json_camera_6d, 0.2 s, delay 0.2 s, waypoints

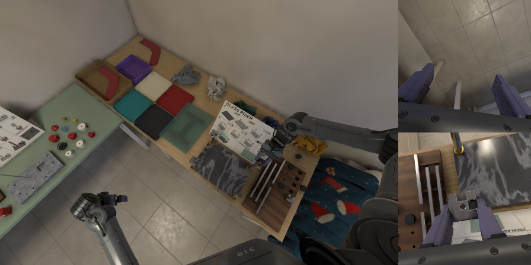R 336 152 812, -27 69 68, -81 -54 22, 40. L -420 348 747, 0 38 92, -96 27 -11, 94. Base. Head -17 68. Camera 1027, 0 -38 -92
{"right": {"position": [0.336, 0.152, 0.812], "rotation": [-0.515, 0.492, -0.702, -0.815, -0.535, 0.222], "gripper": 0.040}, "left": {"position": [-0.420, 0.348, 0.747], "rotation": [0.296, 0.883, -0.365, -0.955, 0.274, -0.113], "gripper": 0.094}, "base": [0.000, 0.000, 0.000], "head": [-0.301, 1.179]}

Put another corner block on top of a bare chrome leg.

{"right": {"position": [0.335, 0.155, 0.817], "rotation": [-0.515, 0.492, -0.702, -0.815, -0.535, 0.223], "gripper": 0.028}, "left": {"position": [-0.420, 0.348, 0.747], "rotation": [0.296, 0.883, -0.364, -0.955, 0.274, -0.113], "gripper": 0.094}, "base": [0.000, 0.000, 0.000], "head": [-0.293, 1.179]}
